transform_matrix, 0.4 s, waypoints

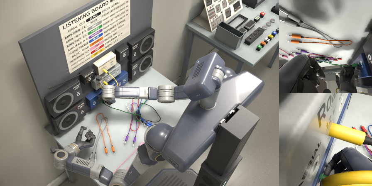R 638 80 96, 47 40 -79, 4 -90 -43, 1, tips 18 34 107, 18 56 109, 6 45 62, -10 43 56, -22 42 51. L 504 270 170, 43 -86 27, 25 40 88, 12, tips 17 -28 106, 17 -67 108, 6 -43 74, -10 -40 66, -21 -40 59. Base. Camera -272 718 1571, 42 -45 -79, -71 -70 2
right matrix: 0.884 0.044 0.466 0.638 -0.164 -0.903 0.398 0.080 0.438 -0.428 -0.790 0.096; gripper: 0.001; thumb: 0.018 0.034 0.107; index: 0.018 0.056 0.109; middle: 0.006 0.045 0.062; ring: -0.010 0.043 0.056; little: -0.022 0.042 0.051
left matrix: 0.866 0.254 0.431 0.504 0.311 0.401 -0.862 0.270 -0.392 0.880 0.268 0.170; gripper: 0.012; thumb: 0.017 -0.028 0.106; index: 0.017 -0.067 0.108; middle: 0.006 -0.043 0.074; ring: -0.010 -0.040 0.066; little: -0.021 -0.040 0.059
base: 0.000 0.000 0.000

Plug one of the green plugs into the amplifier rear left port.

right matrix: 0.885 0.044 0.464 0.634 -0.163 -0.903 0.397 0.079 0.437 -0.427 -0.792 0.096; gripper: 0.000; thumb: 0.021 0.044 0.102; index: 0.021 0.047 0.103; ring: -0.011 0.043 0.055
left matrix: 0.866 0.254 0.431 0.503 0.311 0.401 -0.862 0.270 -0.391 0.880 0.268 0.170
